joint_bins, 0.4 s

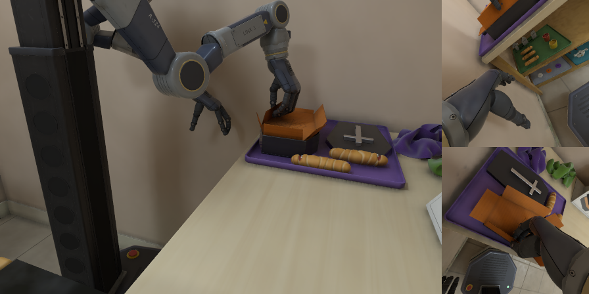R joints -42 43 -11 66 -5 -104 66, 419 144 878, -38 12 -92, 87 -28 -40, 0, tips 17 47 122, 22 58 122, 5 58 120, -12 62 121, -28 64 109. L joints 0 -54 19 119 40 -35 -39, 209 261 762, 0 0 -100, -100 9 0, 96, tips 15 12 123, 21 -106 124, 4 -106 125, -13 -107 122, -28 -104 102. Torso joints 609. Base. Camera 423 -705 1102, -16 91 -38, 98 18 2

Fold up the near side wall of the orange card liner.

119 113 104 148 89 133 148 0 128 128 128 128 128 128 128 128 128 128 128 128 128 128 128 128 128 128 128 128 128 128 255 128 128 128 128 128 128 128 128 128 128 128 128 128 128 128 128 128 128 128
